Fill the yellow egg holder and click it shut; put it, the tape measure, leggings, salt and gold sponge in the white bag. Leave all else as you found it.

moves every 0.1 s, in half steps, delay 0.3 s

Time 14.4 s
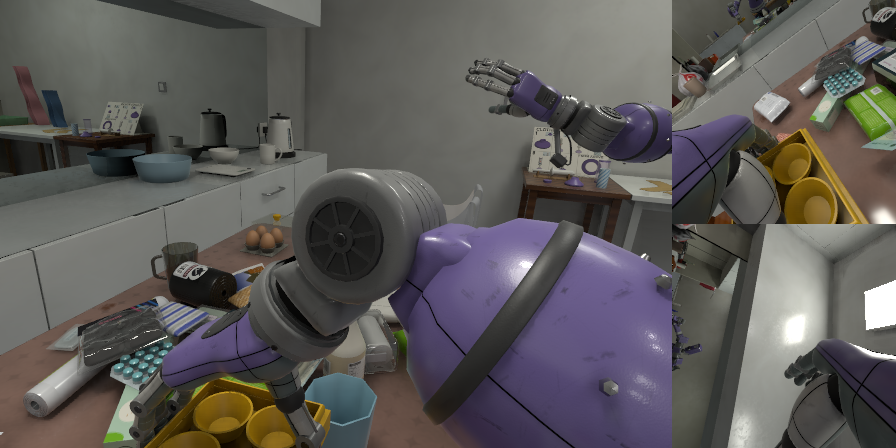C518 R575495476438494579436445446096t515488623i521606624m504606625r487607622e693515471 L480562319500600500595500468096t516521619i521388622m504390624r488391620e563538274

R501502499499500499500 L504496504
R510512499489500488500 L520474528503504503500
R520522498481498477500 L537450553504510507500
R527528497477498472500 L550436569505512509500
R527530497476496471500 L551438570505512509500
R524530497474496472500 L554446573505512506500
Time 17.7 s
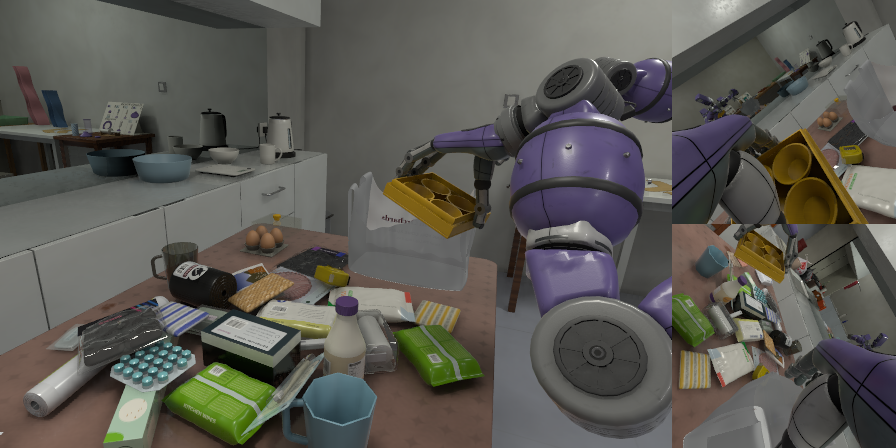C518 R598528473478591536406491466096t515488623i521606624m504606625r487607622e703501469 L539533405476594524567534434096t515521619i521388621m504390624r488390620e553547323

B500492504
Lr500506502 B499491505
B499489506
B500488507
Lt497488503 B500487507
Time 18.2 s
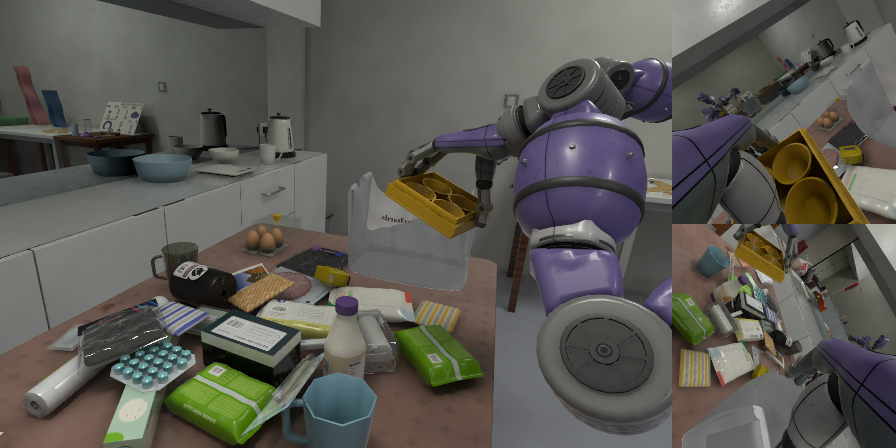C518 R598528475478591535407491465096t515488623i521606624m504606625r487607622e703501472 L540533406476594524568534435096t516521619i521388621m504390624r487391620e555547324

B500486508
B499485509
B499483510
B499482510
Lt496488503r501506502 B500481510
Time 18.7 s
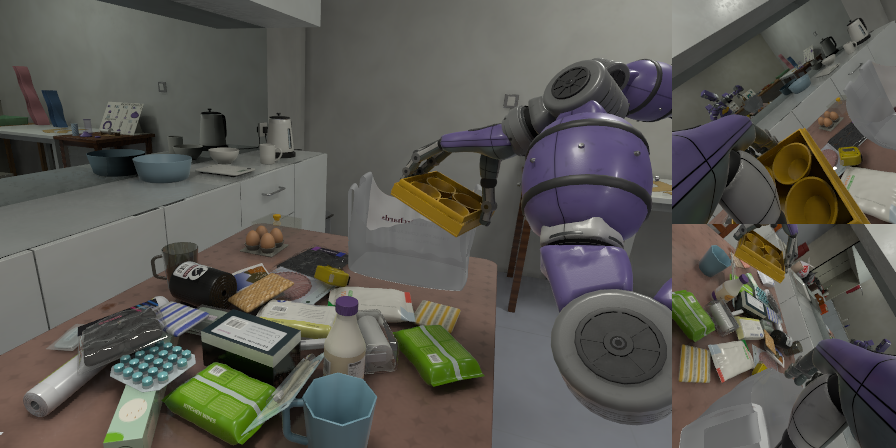C518 R599528479477591535408491462096t515488623i521606624m504606625r487607622e704501480 L543533409475594523570534437096t516521619i521388621m504390624r487391621e560547328

B500480511
B500479512
B499477513
B499476514
B499475514
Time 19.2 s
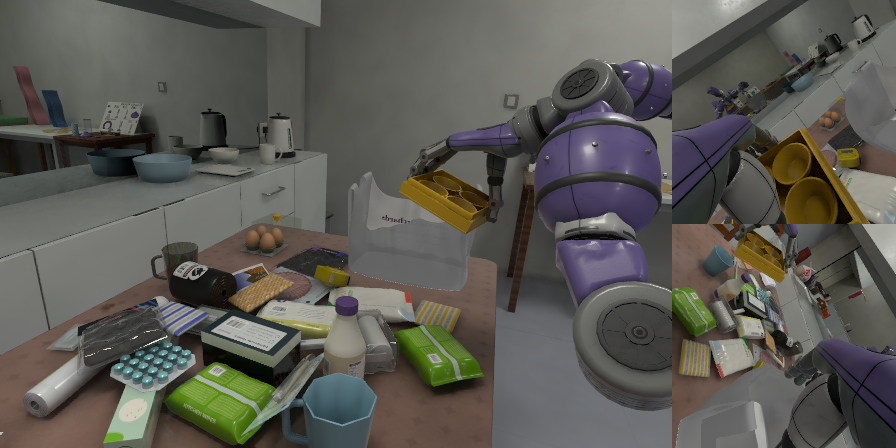C518 R600528484475591534409491459096t515488623i521606624m504606625r487607622e704501488 L546533412474594522572534440096t516521619i521388621m504390624r487391621e566547331

B500474515
B500473515
B499472516
B499471516
B499470517
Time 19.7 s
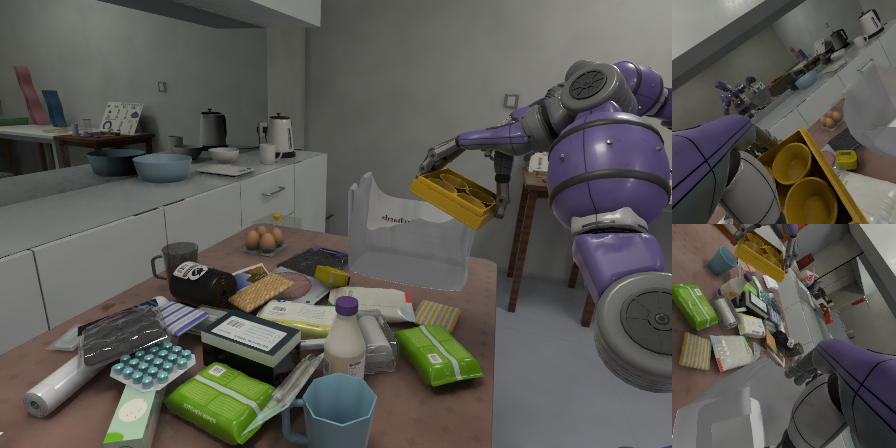C518 R600528492474591532412491454096t515488623i521606624m504606625r487607622e704501503 L551533417473594521575534444096t515521619i521388621m504390624r488391621e576547339

B500469517
B500468518
B499467519
B499466519
B499466519
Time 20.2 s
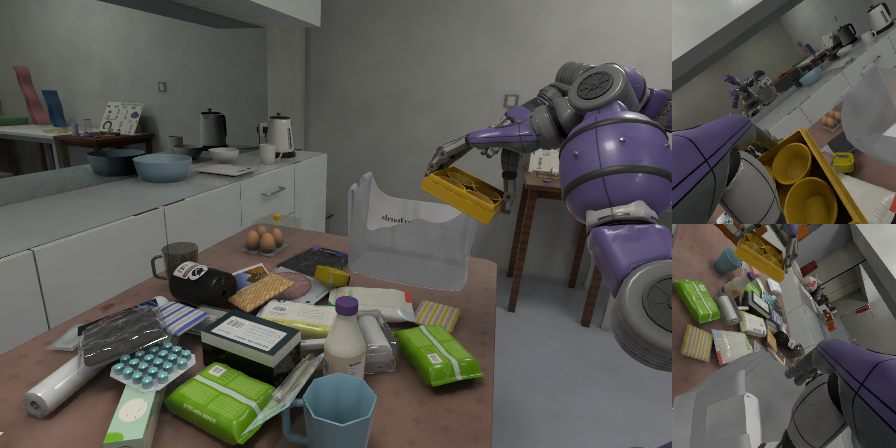C518 R600528502472591531415491449096t515488623i521606624m504606625r487607622e704501519 L556533424472594519579534448096t515521619i521388621m504390624r488391621e586547347

B499465520
B499464521
B500463521
B500463521
B499461521
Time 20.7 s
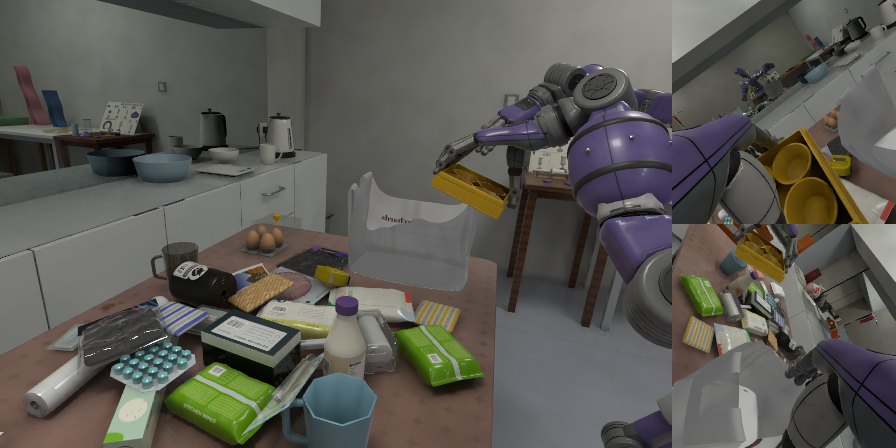C518 R600528511470591529418491444096t515488623i521606624m504606625r487607622e703501533 L560533430471594517582534454096t515521619i521388621m504390624r488391621e594547355

B499461522
B499460522
B500460523
B500460523
B499459523
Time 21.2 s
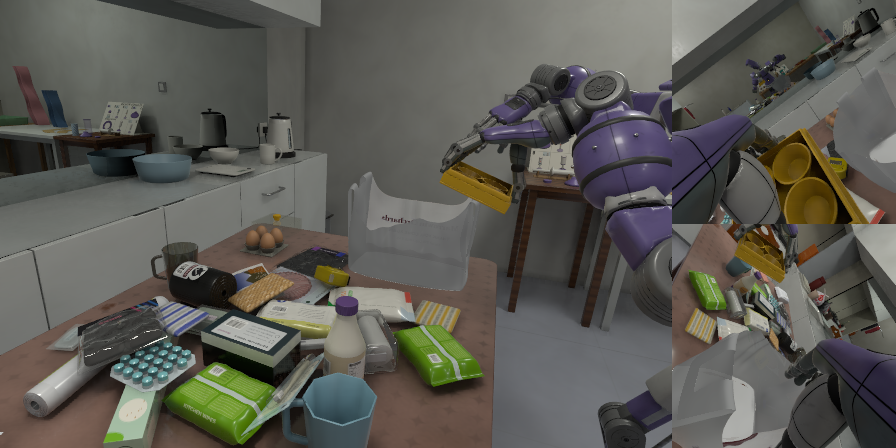C518 R599528523468591526423491437096t515488623i521606624m504606625r487607622e699501553 L566533439469594515585534460096t515521619i521388621m504390624r488391621e605547366

B499459523
B499458524
B500459523
B500458524
B499457524
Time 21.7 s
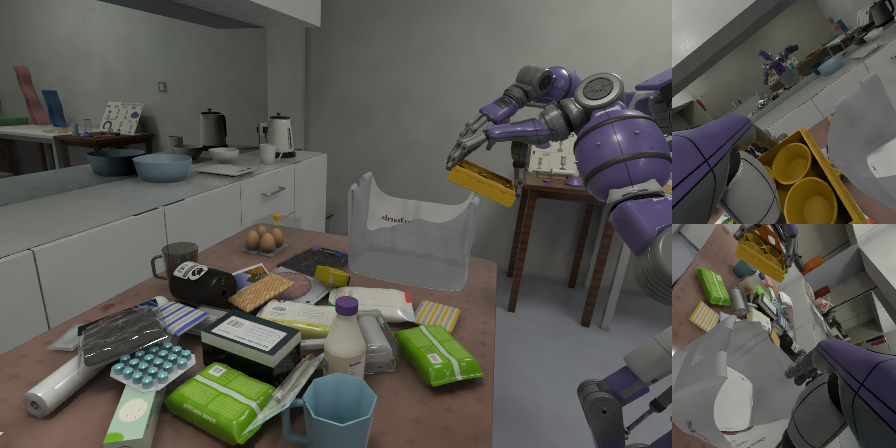C518 R596528535466591524428491431096t515488623i521606624m504606625r487607622e694501574 L570533449468594512588534467096t515521619i521388621m504390624r488391621e616547380

B499456525
B499457524
B500456525
B499457524
B499458524
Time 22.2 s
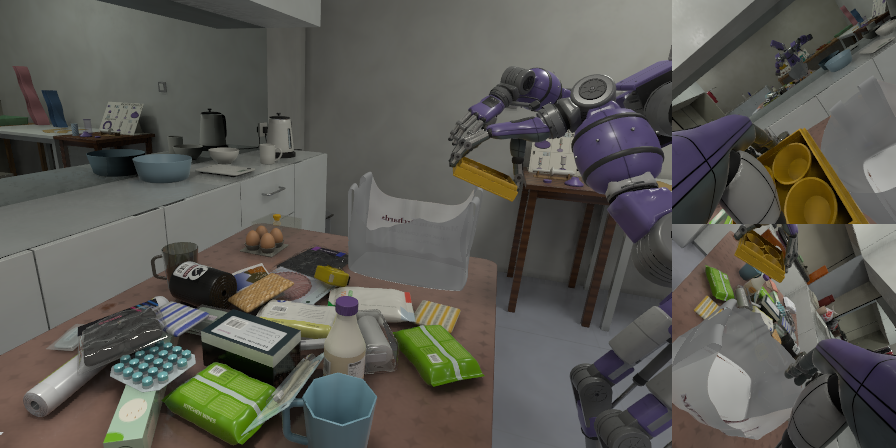C518 R593528548464591520434491425096t515488623i521606624m504606625r487607622e687501595 L574533460467594509591534475096t515521619i521388621m504390624r488391621e626547395

B499457524
B500457524
B500457524
B499457524
B499457524
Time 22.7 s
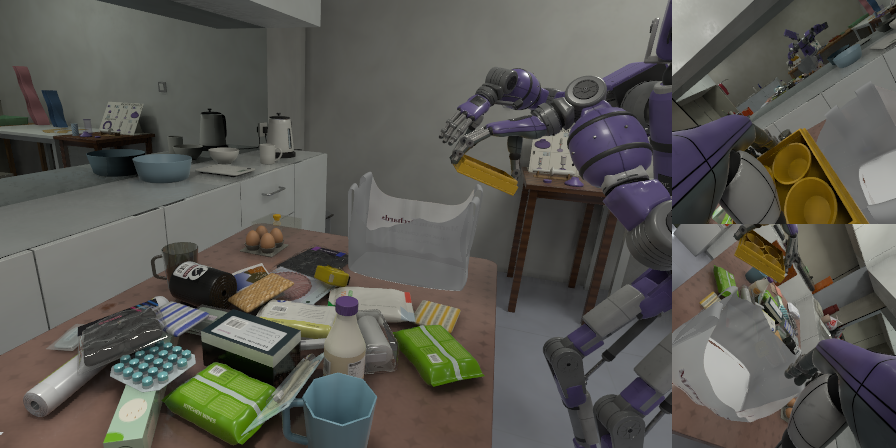C518 R588528561462591517442491419096t515488623i521606624m504606625r487607622e675501619 L578533472466594506593534484096t515521619i521388621m504390624r488391621e636547414

B499457524
B500458524
B500457525
B499458524
B499459523
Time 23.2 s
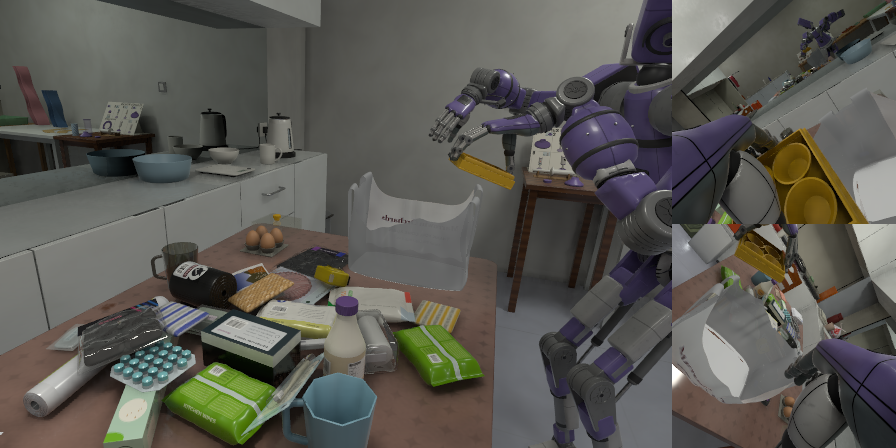C518 R583528572460591514449491415096t515488623i521606624m504606625r487607622e666501635 L580533483466594503594534491096t515521619i521388621m504390624r488391621e642547427

B499460523
B500460523
B500460522
B499459522
Li501510504m500506501r500506502 B499461522
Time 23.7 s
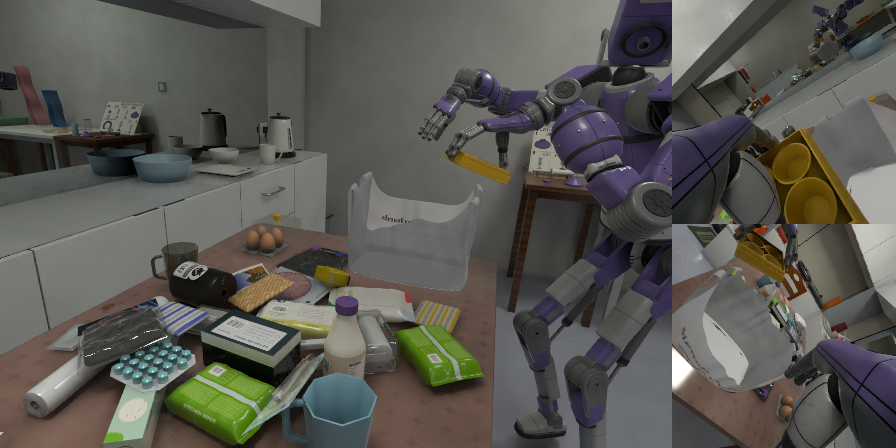C518 R576528583459591510456491411096t515488623i521606624m504606625r487607622e654501653 L581533494466594500594534500096t515521619i521388621m504390624r488391621e648547444

B499462522
B499462522
B499462521
B500463521
B500465520
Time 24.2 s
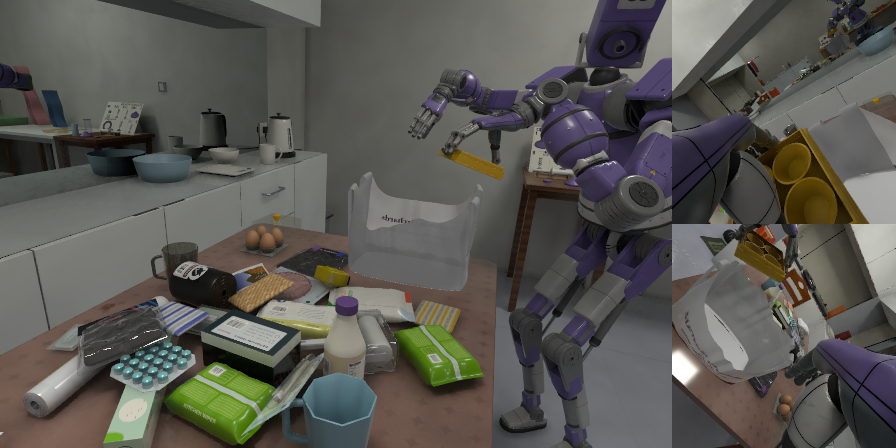C518 R568528594459591507464491407096t515488623i521606624m504606625r487607622e638501672 L581533505466594497594534508096t515521619i522388622m504390624r488390621e652547464

B499466519
B499466519
B499467519
B500467519
B500468518
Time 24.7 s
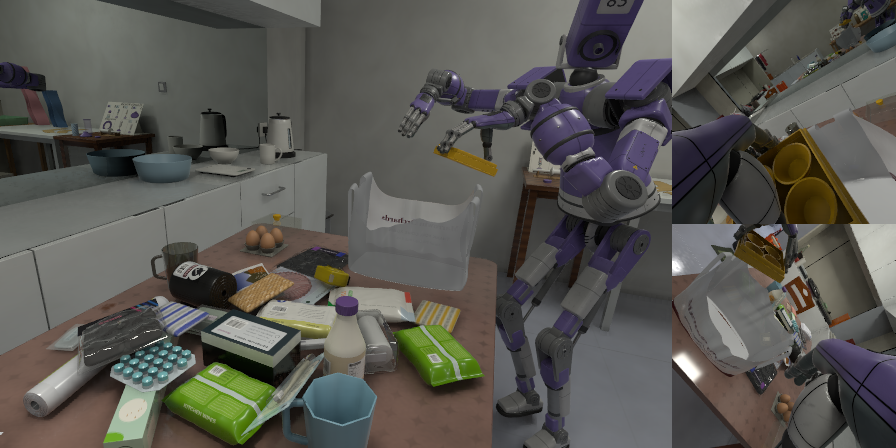C518 R561528603458591504471491405096t515488623i521606624m504606625r487607622e625501685 L580533515466594495593534515096t515521619i522388622m504390624r488390621e654547478

B499469517
B499471516
B499472516
B500473516
B500474515
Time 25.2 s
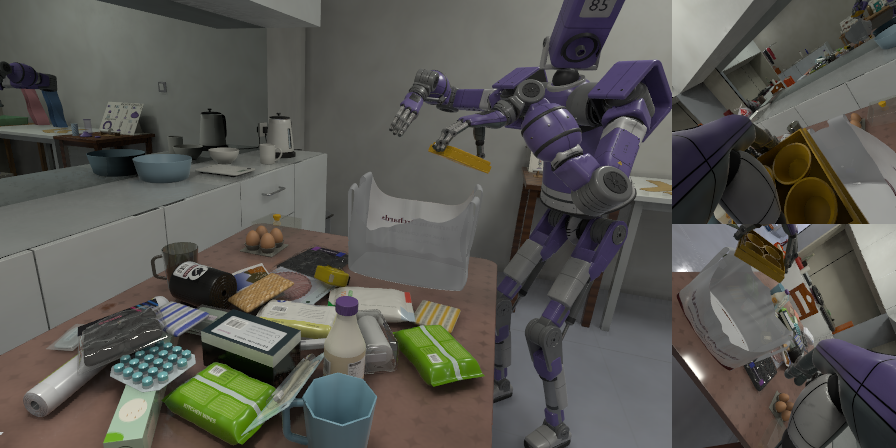C518 R554528609458591501477491403096t515488623i521606624m504606625r487607622e615501694 L579533522467594493592534521096t515521619i522388622m504390624r488390621e655547489

B499474514
B499476513
B499477513
B500478513
B500479512
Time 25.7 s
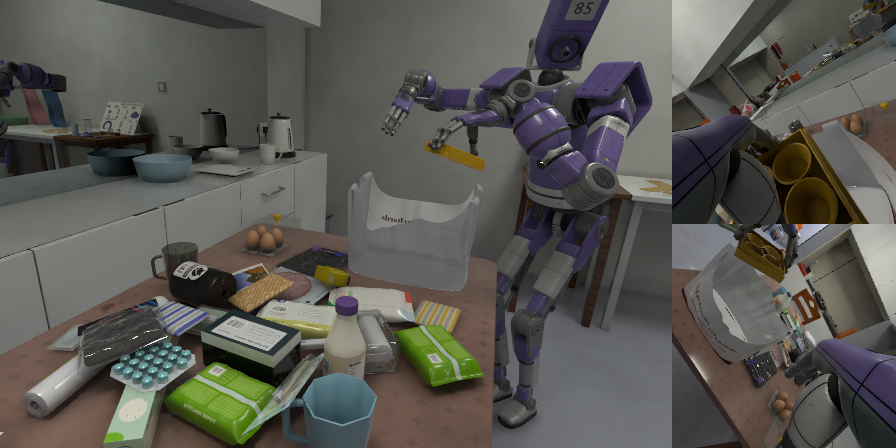C518 R548528615458591499483491402096t515488623i521606624m504606625r487607622e604501703 L578533530467594491591534526096t515521619i522388622m504390624r488390621e656547501

B499480511
B499481510
B499482510
Lt498488503i499510504m500507501 B500484509
B500486508
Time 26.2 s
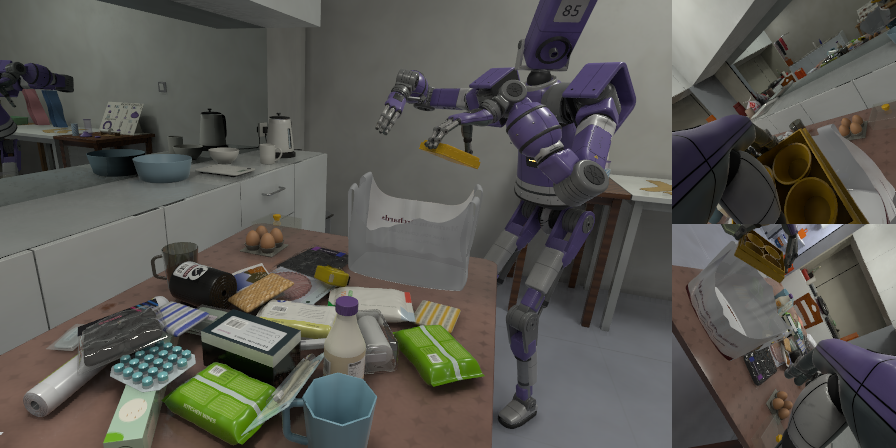C518 R542528619458591497487491401096t515488623i521606624m504606625r487607622e593501711 L576533536468594489589534530096t515521619i522388622m504390624r488390621e655547512

B500487508
B499488507
B499489506
B500490505
B500491505
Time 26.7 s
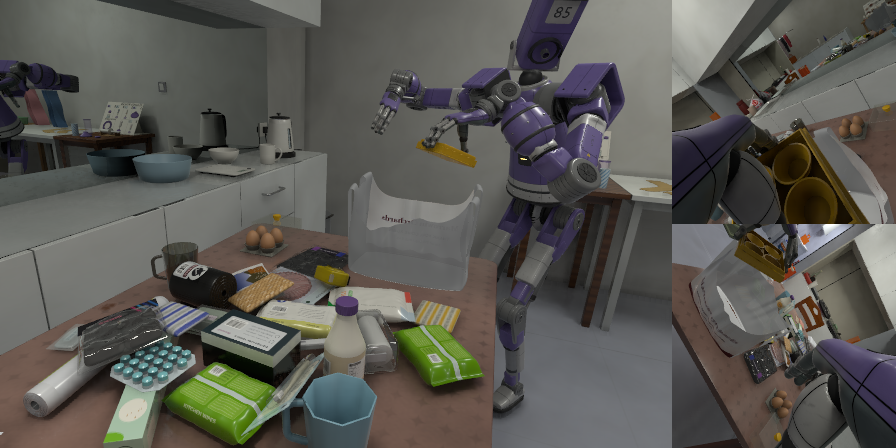C518 R539528622458591495490491401096t515488623i521606624m504606625r487607622e588501714 L575533539468594488588534532096t515521619i521388621m504390624r487391621e655547517

B500493504
B500495503
B500496502
B500497502
hold
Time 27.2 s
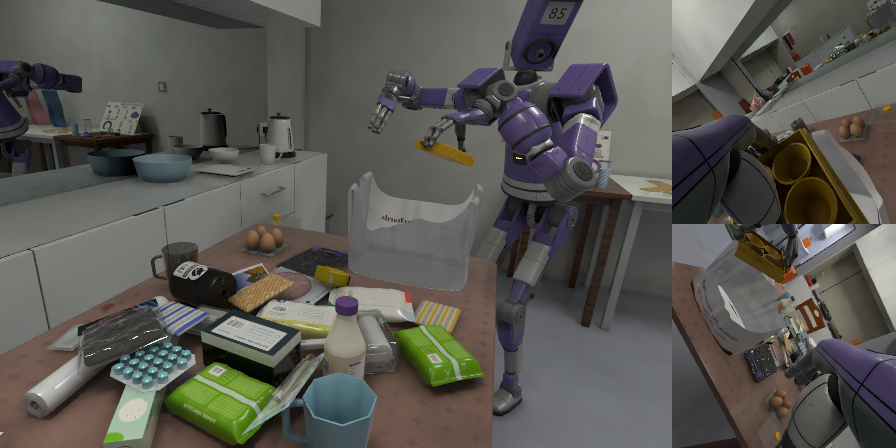C518 R536528624459591495492491401096t515488623i521606624m504606625r487607622e583501717 L574533542468594488588534534096t516521619i521388621m504390624r487391621e654547521

B500499501
B500498501
B501495503
B502493504
B503490506
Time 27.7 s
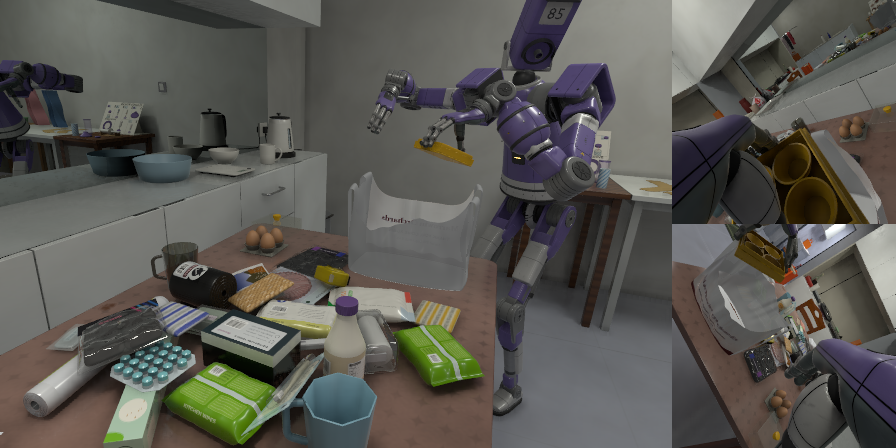C518 R536528624459591494493491401096t515488623i521606624m504606625r487607622e582501718 L574533542468594488587534535096t516521619i521388621m504390624r487391621e654547522

B504488507
B505485509
Lt496488503 B505484511
B506481512
B507479513
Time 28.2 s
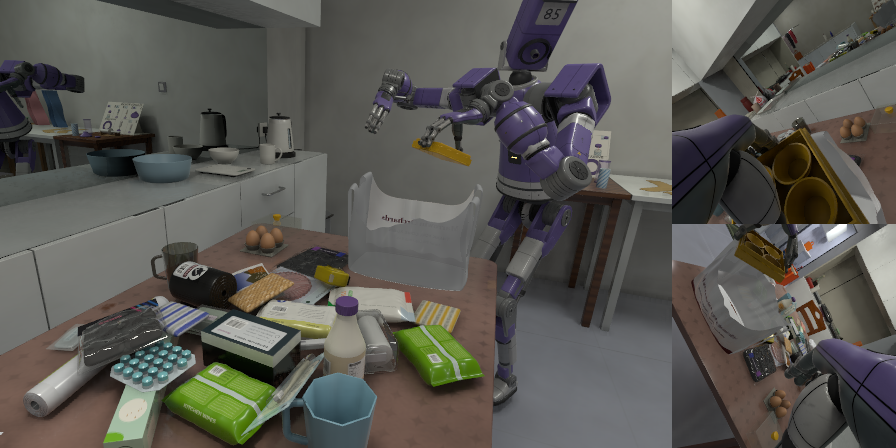C518 R532528624459591494495491401096t515488623i521606624m504606625r487607622e576501720 L572533544469594487587534536096t516521619i521388621m504390624r487391621e652547525

B508477514
B508475516
B509473517
B509471518
B510469520
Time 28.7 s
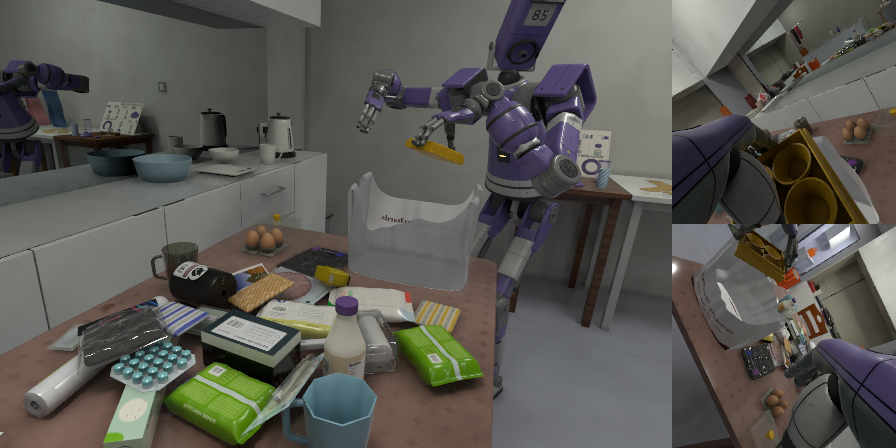C518 R524528625459591492499491400096t515488623i521606624m504606625r487607622e562501722 L567533546469594486585534541096t515521619i521388621m504390624r487390621e648547532

B511468521
B511467521
B511465521
B512464522
B513462524
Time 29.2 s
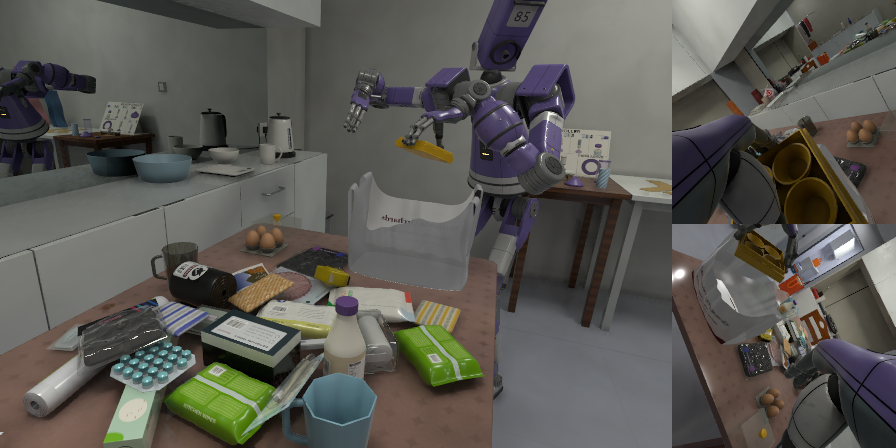C518 R513528625460591489506491401096t515488623i521606624m504606625r487607622e546501724 L561533550470594484582534546096t515521619i521388621m504390624r487390621e643547539

B513461525
B513461525
B514459526
Lt498488503 B514460525
B514459526
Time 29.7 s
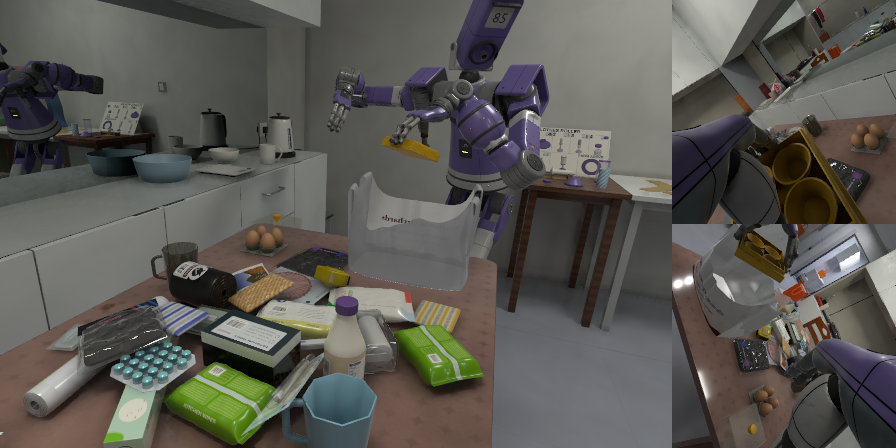C518 R497528625461591486514491401096t515488623i521606624m504606625r487607622e523501726 L552533553472594481578534552096t515521619i521388621m504390624r487390621e635547550

B514459526
B514459526
B514458526
B513459525
B513459526
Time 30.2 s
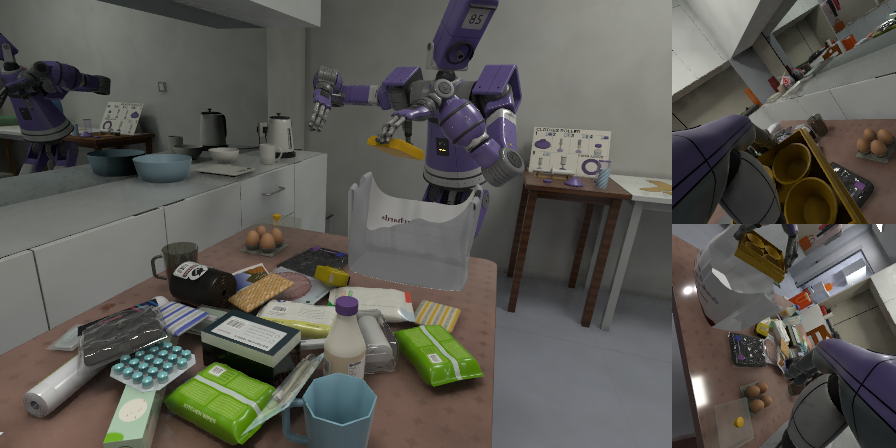C518 R479528622462591482524491403096t515488623i521606624m504606625r487607622e491501725 L541533556474594478572534560096t515521619i521388621m504390624r487391621e622547563

B514459526
B514461525
B513462524
B513462524
B512463523
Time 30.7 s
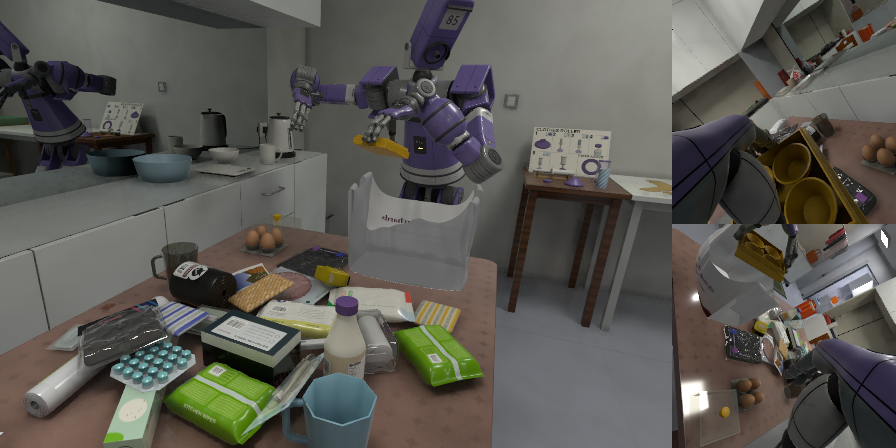C518 R464528619464591479532491406096t515488623i521606624m504606625r487607622e470501723 L531533559476594476567534566096t515521619i521388621m504390624r487391621e613547571

B512464523
B511465522
B511466521
B510468520
B510471519
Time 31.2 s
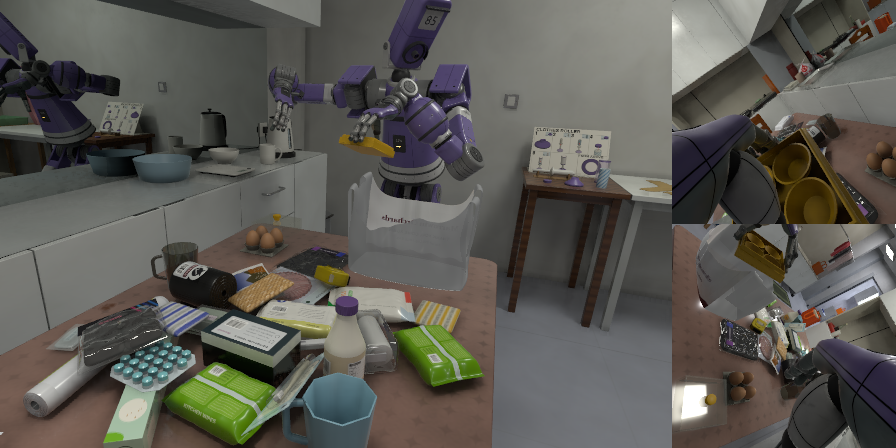C518 R448528613466591475541491409096t515488623i521606624m504606625r487607622e441501717 L520533560478594474560534572096t515521619i521388621m504390624r487391621e600547580

B510472518
Lm501508502r500505501 B509474516
B508475515
B507478514
B506480513
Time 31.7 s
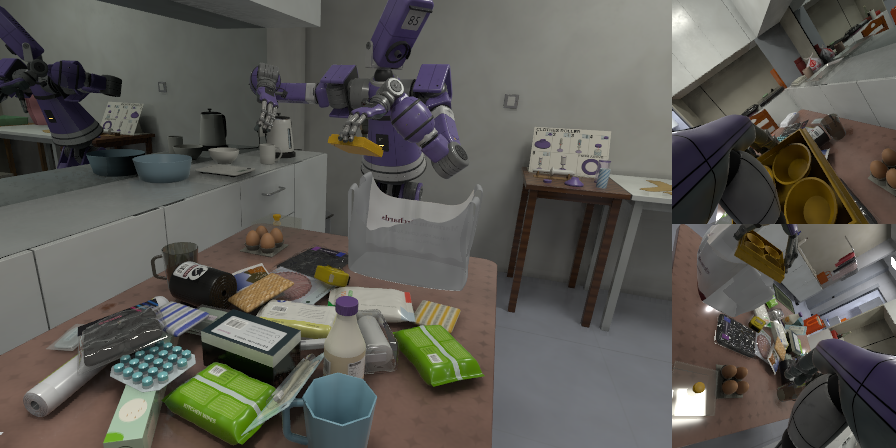C518 R437528608468591473547491412096t515488623i521606624m504606625r487607622e426501712 L513533560480594473555534576096t515521619i521388621m504390624r487391621e592547585

B505482511
B505484510
B504487508
B504490507
B503492505
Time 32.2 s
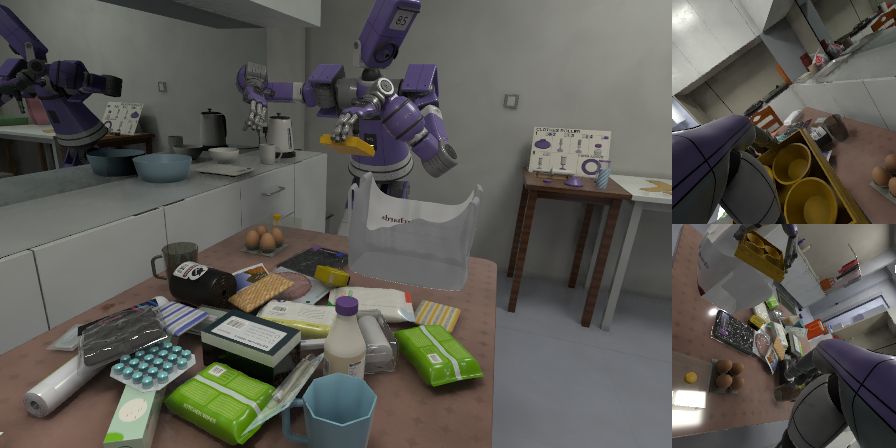C518 R429528604469591472551491415096t515488623i521606624m504606625r487607622e413501708 L507533560481594472552534579096t515521619i521388621m504390624r487391620e585547589

B502494503
B501497502
hold
hold
hold
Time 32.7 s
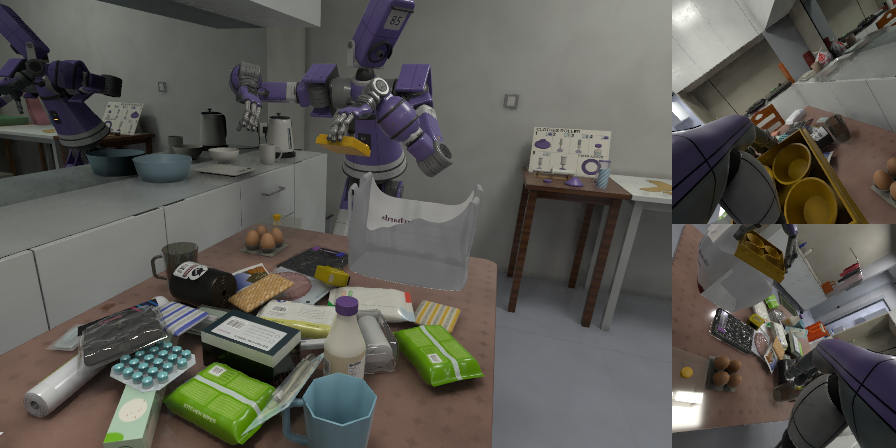C518 R425528602470591471553491416096t515488623i521606624m504606625r487607622e407501706 L504533559482594471550534580096t515521619i521388621m504390624r487391620e581547590

hold
hold
L478536512509496495500
L458572522516494491500
L451592526519494488500
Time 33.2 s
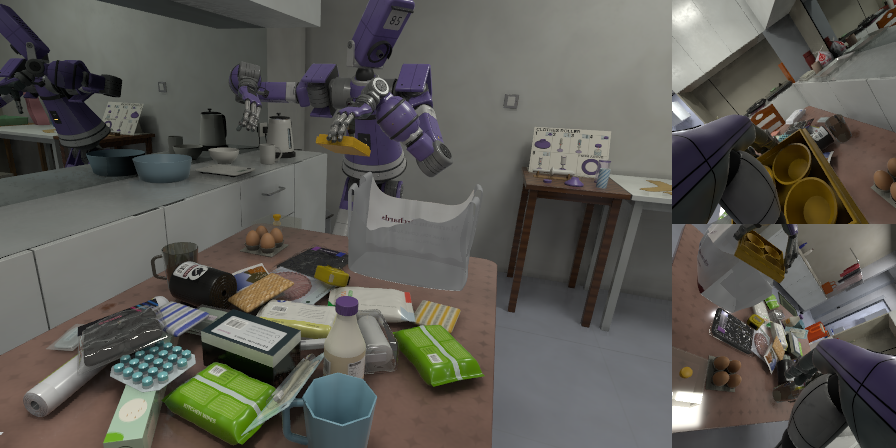C518 R425528602470591471553491416096t515488623i521606624m504606625r487607622e407501705 L504533559482594471550534580096t515521619i521388621m504390624r487391620e581547590

L455596525519492488500
L465598518519492491500
L474604513517494492500
L483606508514494492500e500526527
L487606507514496492500
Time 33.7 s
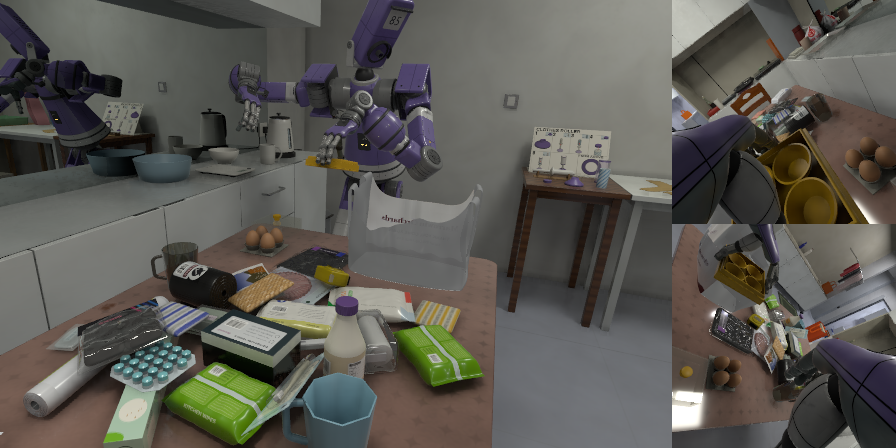C518 R425528602470591471553491416096t515488623i521606624m504606625r487607622e407501705 L495553565491598484547518586096t515521619i521388621m504390624r487391620e572554596

L490602504513496493500
L491602502510496493500
L496596501
L499592501503498500500
L500586503
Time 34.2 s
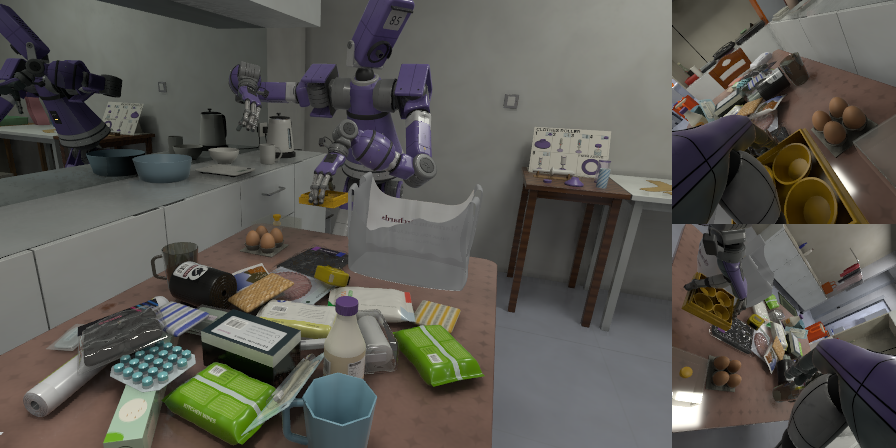C518 R425528602470591471553491416096t515488623i521606624m504606625r487607622e407501705 L491581567499600498544502590096t515521619i521388621m504390624r487390620e572561604

L500576500500500500500e509510516
L500560500
L501542499t502490503i500508503m500506501r501503501
L500522500t499497501i500502501m500502500r500501500
L500506500t499500500i500499500m500499500r500499500
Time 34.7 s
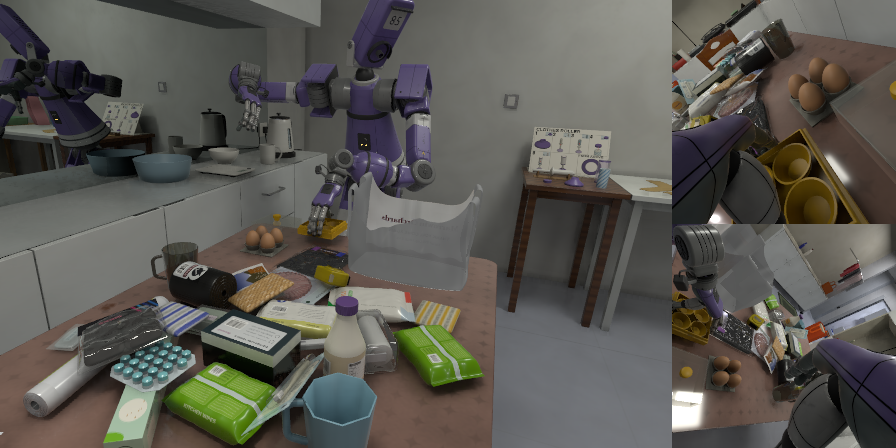C518 R425528602470591471553491416096t515488623i521606624m504606625r487607622e407501705 L491603567500600500543500590096t515521619i521388621m504390624r487390620e574565609

Lt498501499i500499499m500499499r500498499
Lt499502499i500499499m500498499r500498499
Lt499502498i500497498m500498498r500498498
Lt499503497i500493495m500493495r500493495
Lt499507494i500489491m500491494r500491494
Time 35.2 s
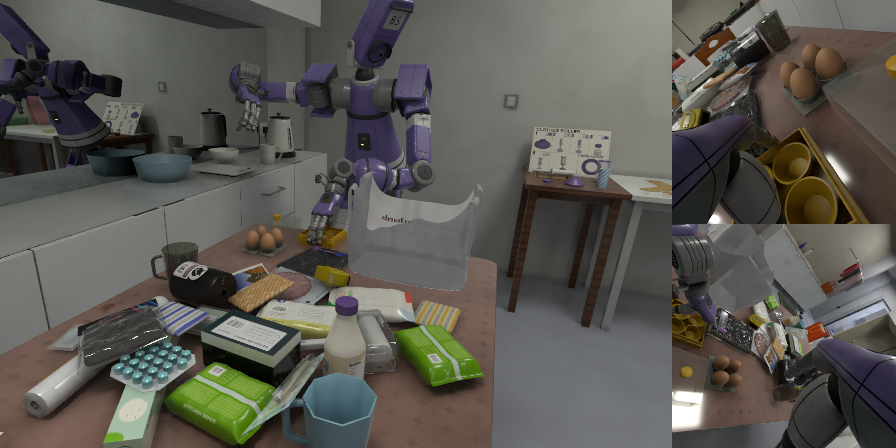C518 R425528602470591471553491416096t515488623i521606624m504606625r487607622e407501705 L490607567500600500543500590096t516523618i521386621m504389624r487389620e574565610

Lt498505495i500489490m500493495
Lt500500499i500495495
Lt501496503i500502501
hold
hold
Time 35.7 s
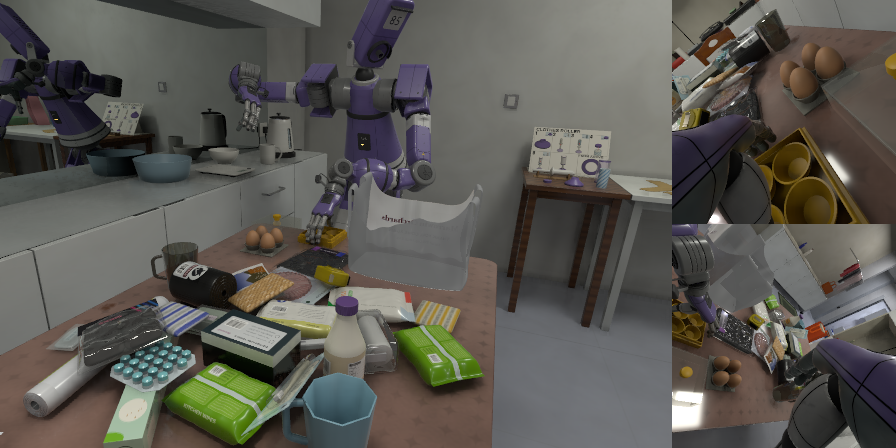C518 R425528602470591471553491416096t515488623i521606624m504606625r487607622e407501705 L491608568500600500543500590096t514529612i521376612m504379617r487379613e574565610

Lm500501500
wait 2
Ri499500500m500493500r500499500 Li500501500
Ri497500500m500467494r500480501
Ri495500500m501445473r501448487
Rm502451457r502438457
Ri497500500m502475462r502461448
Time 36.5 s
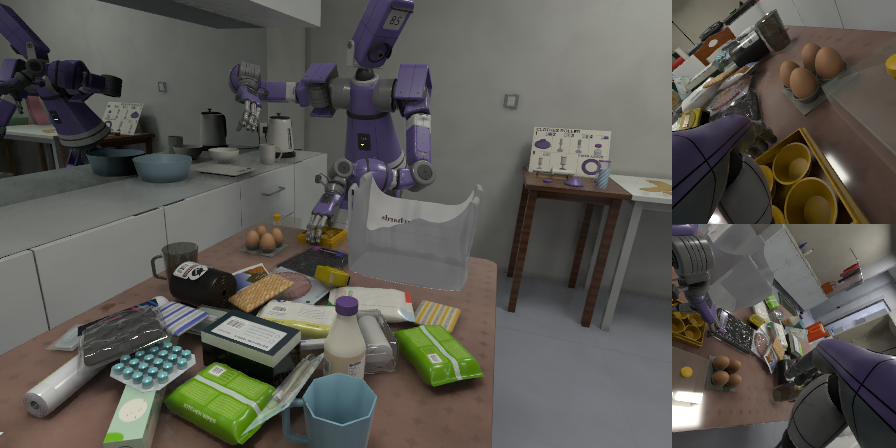C518 R425528602470591471553491416096t515488623i521606624m504604625r487606622e407501705 L491607568500600500543500590096t515526615i521380615m504380616r487379613e574565610

Rm501493480r502488463
Rm500498493r501499488
Rm500499495r500500495
Rt500502501i500493502 L500496500
Rt500508501i500488501 L500478500
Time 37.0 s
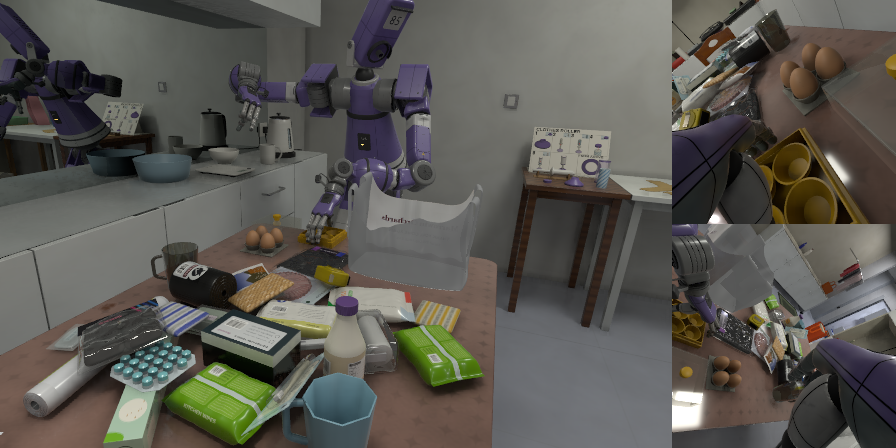C518 R425528602470591471553491416071t515488623i515605624m506544579r490540569e407501705 L491607568500600500543500590096t515526615i521380615m504380616r487379613e574565610

Rt500512501i500485501 L500454500
Rt500513501i500489500 L499428499
Ri500489500 L499412499
Ri500495500 L499398499497500503500e490478468
Rt500503498i500496500 L500394497493500504500
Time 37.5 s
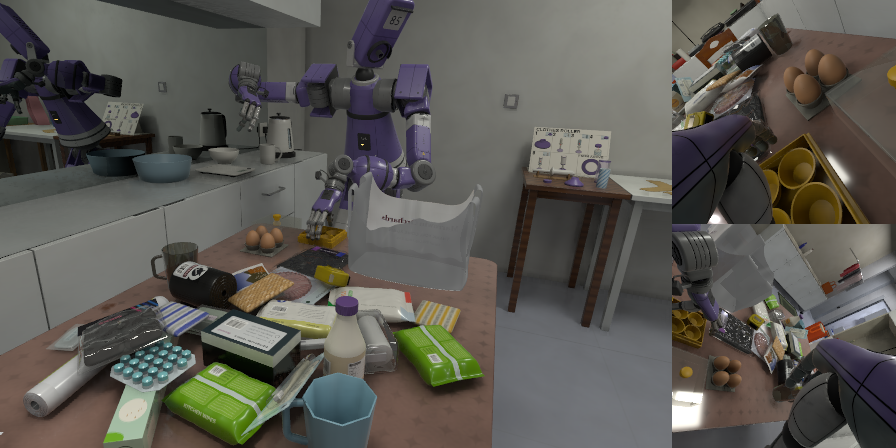C518 R425528602470591471553491416055t515496624i515590625m506543575r490540566e407501705 L491601568500600500543500590096t515526615i521380615m504380616r487379613e574564608

Rt500508499i500498500 L500394494488502505500
R503504494t500503500i500493500m500500499 L496390493484502506500
R521526467501504501500t501518499i502479497m500500497r500500498 L496394493483500508500
R540550434504506502500t500503500i500501500m500501500r501500500 L498390491481500509500e484468468
R550560416504508502500m500500501r500500501 L508396485481502509500e493466466
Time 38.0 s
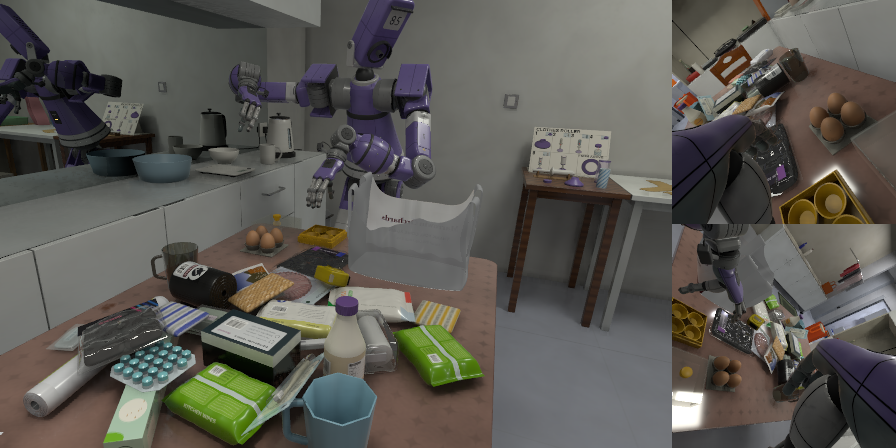C518 R425528602470591471553491416041t515507624i515582626m506543575r490540566e407501705 L490577567497600494543506590096t515526615i521380615m504380616r487379613e572560602

R552560414504508502500t499495500r500500501 L519400480481502509500e504466466
R553562419504508504500 L539410475483502508500
R552562417504508504500 L559418467483500508500
R553564416503508503500 L577440462487500507500
R553562416503508503500 L587460458491500505500
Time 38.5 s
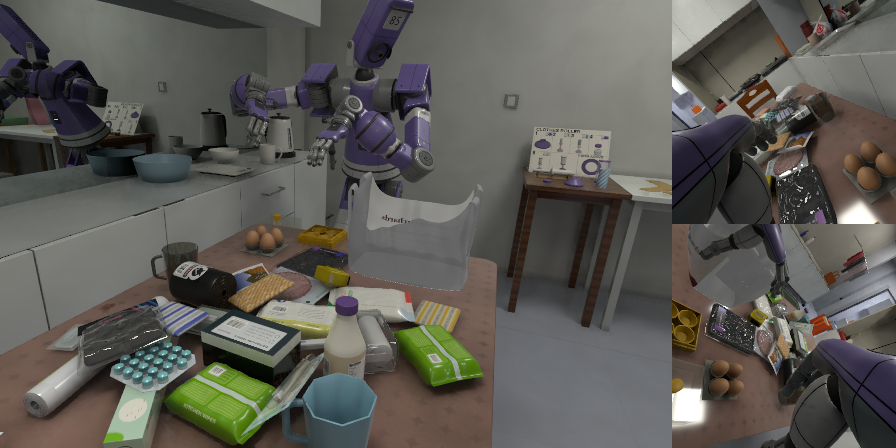C518 R436541585468592476548494413034t515513624i515581626m506543574r490540566e408517678 L492546562488596476543527586096t515526615i521380615m504380616r487379613e571550593

R552568417503508503500 L597474454493500504500
R547570424503508503500 L597482454493500504500
R543582431503506503500 L600484455494500503500e608482523
R537590439501504501500 L600484455494500503500e605478528
R530600450 L598484456494500503500
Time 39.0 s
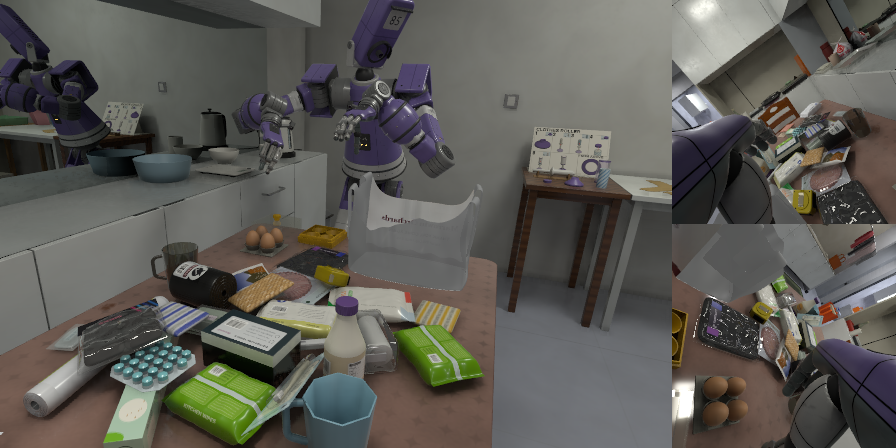C518 R448556565464591481543498410035t515513624i515581626m506543574r490540566e417527658 L511534553483593467541537583096t515526615i521380615m504380616r487379613e586548592

R526600460e541538476 L598486456494500503500
R515566475 L600484455494500503500
L594486457494500503500
L558490474
L522496491499500501500
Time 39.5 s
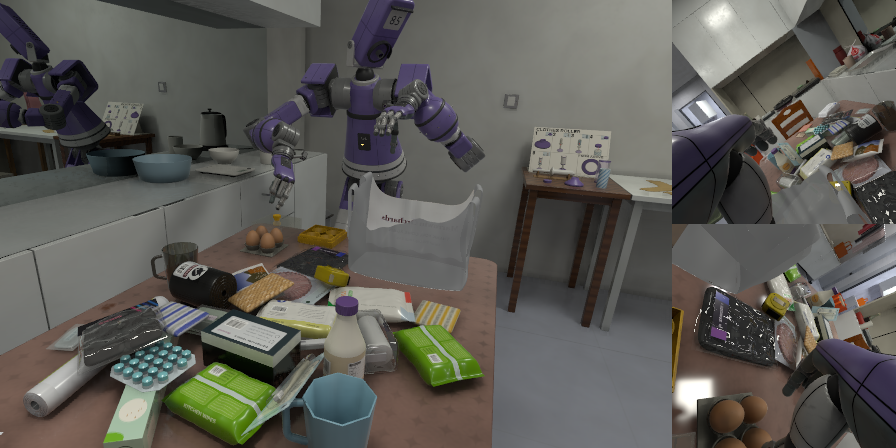C518 R458581550463592485540501408035t515512624i515581626m506543574r490540566e431538645 L540529540481590462540543581096t515526615i521380615m504380616r487379613e617541602

hold
hold
R500530500
R501558501
R500570503
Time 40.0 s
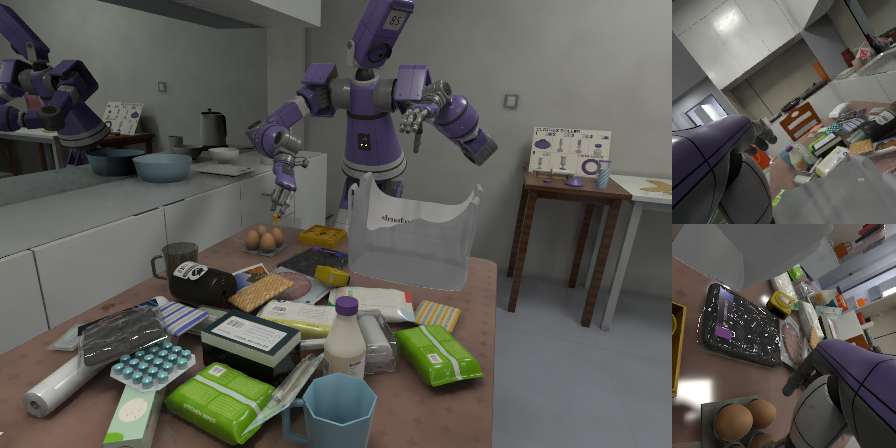C518 R458583550463591484540500408035t515512624i515581626m506543574r490540566e431539645 L550528535479589460540545580096t515526615i521380615m504380616r487379613e622539606

R500558500
R501556501
R500552500
R500534500
R500510500
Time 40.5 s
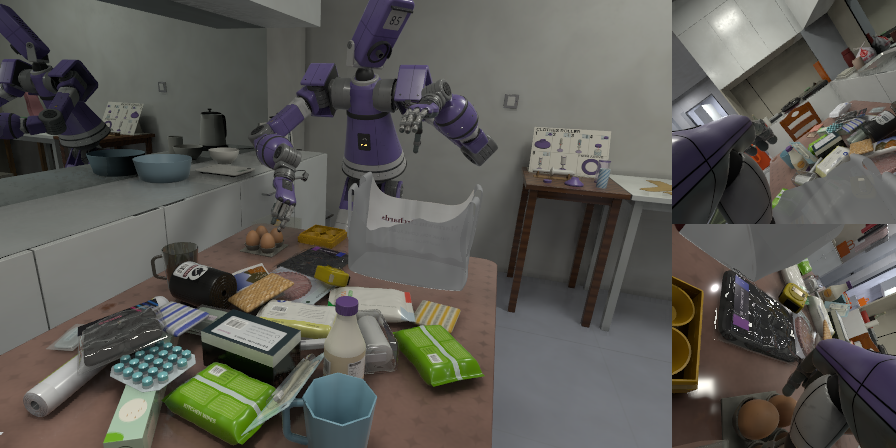C518 R458596550463591484540500408035t515512624i515581626m506543574r490540566e435544647 L550528535480589460540545580096t515526615i521380615m504380616r487379613e622539606

hold
Rt500504500i500497500
Rt500509500i500492500
Rt500512500i500488500
Rt500501500i500498500
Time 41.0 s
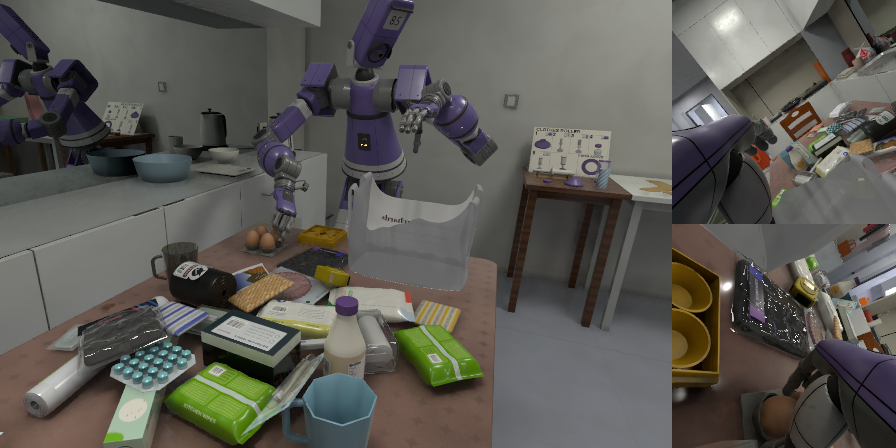C518 R458602550463591484540500408035t515512624i515581626m506543574r490540566e436546647 L550528535480589460540545580096t515526615i521380615m504380616r487379613e622539606

Rt500503499i500496499m500500499r500500499
Rt501508498i501490498m500500497r500500497
Rt501512498i501487497
Rm500500497r500500497
Rt501513498i502486497m500500497r500500497
